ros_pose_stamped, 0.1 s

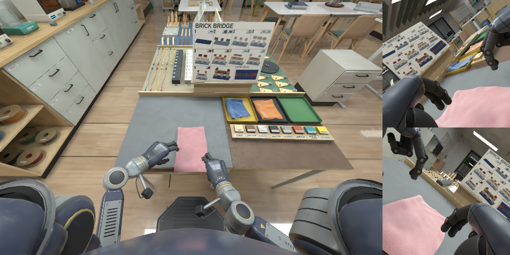R 296 -70 75, 47 13 -87, 85 21 49, 50, tips 15 14 125, 23 80 125, 6 80 125, -10 40 66, -21 39 60. L 341 90 102, 37 -33 -87, -63 60 -50, 50, tips 15 -15 125, 23 -79 125, 6 -79 126, -10 -40 66, -22 -39 59. Base. Head 0 54. Camera 103 0 645, 58 0 -81, 0 -100 0
right_pose: {position: {x: 0.2956, y: -0.0700, z: 0.0750}, orientation: {x: 0.594, y: 0.764, z: 0.202, w: 0.151}}
right_gripper: {position: 0.0502}
right_thumb: {thumb_x: 0.0155, thumb_y: 0.0144, thumb_z: 0.1249}
right_index: {index_x: 0.0233, index_y: 0.0796, index_z: 0.1255}
right_middle: {middle_x: 0.0063, middle_y: 0.0797, middle_z: 0.1254}
right_ring: {ring_x: -0.0103, ring_y: 0.0401, ring_z: 0.0658}
right_little: {little_x: -0.0213, little_y: 0.0388, little_z: 0.0596}
left_pose: {position: {x: 0.3413, y: 0.0903, z: 0.1019}, orientation: {x: -0.382, y: 0.887, z: -0.235, w: 0.108}}
left_gripper: {position: 0.0496}
left_thumb: {thumb_x: 0.0147, thumb_y: -0.0145, thumb_z: 0.1246}
left_index: {index_x: 0.0234, index_y: -0.0791, index_z: 0.1253}
left_middle: {middle_x: 0.0060, middle_y: -0.0791, middle_z: 0.1257}
left_ring: {ring_x: -0.0103, ring_y: -0.0404, ring_z: 0.0663}
left_little: {little_x: -0.0215, little_y: -0.0395, little_z: 0.0593}
base: {forward: 0.0000, left: 0.0000, turn_left: 0.000}
head: {pan: 0.001, tilt: 0.949}

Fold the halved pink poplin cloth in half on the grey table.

right_pose: {position: {x: 0.2885, y: -0.0724, z: 0.0701}, orientation: {x: 0.552, y: 0.779, z: 0.245, w: 0.171}}
right_gripper: {position: 0.0501}
right_thumb: {thumb_x: 0.0154, thumb_y: 0.0145, thumb_z: 0.1249}
right_middle: {middle_x: 0.0063, middle_y: 0.0798, middle_z: 0.1254}
right_ring: {ring_x: -0.0103, ring_y: 0.0401, ring_z: 0.0650}
right_little: {little_x: -0.0210, little_y: 0.0390, little_z: 0.0592}
left_pose: {position: {x: 0.3170, y: 0.0877, z: 0.0908}, orientation: {x: -0.422, y: 0.856, z: -0.268, w: 0.136}}
left_gripper: {position: 0.0497}
left_thumb: {thumb_x: 0.0149, thumb_y: -0.0139, thumb_z: 0.1247}
left_little: {little_x: -0.0213, little_y: -0.0395, little_z: 0.0594}
